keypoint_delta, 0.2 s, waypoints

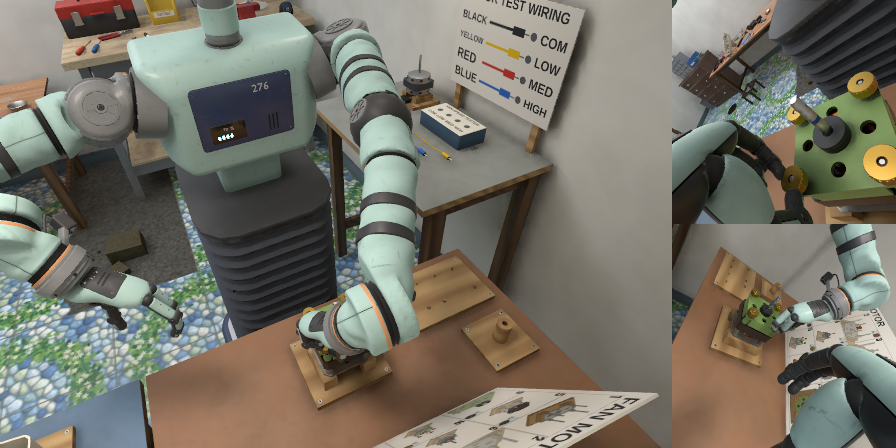R -275 452 323, 0 100 0, 100 0 -8, 65, tips 12 1 104, 20 78 105, 5 79 105. L -46 550 334, 0 100 0, 86 0 -51, 6, tips 16 -26 91, 15 -52 92, 6 -38 52. Base. Camera 664, -3 66 75, 100 5 0

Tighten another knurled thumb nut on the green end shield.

R501500501495500499504500499t500500500i500501500m500500500 L501501501496500503507501497t499490495i502512493m500500500 B500500500
